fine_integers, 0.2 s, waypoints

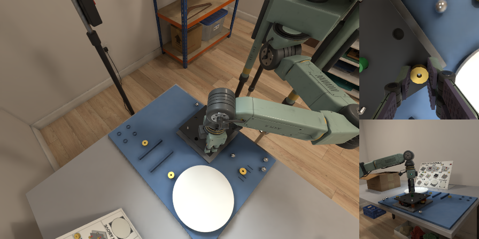R 660 27 84, 0 0 -100, 62 79 0, 22. Base. Camera 894 137 666, -34 -40 -85, -71 70 -4
66007,2701,8359,-10207,-29671,19,2248,0,0,0

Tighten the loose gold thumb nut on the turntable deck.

66101,2687,8459,-7935,-30446,-8,3765,7,-2,-1
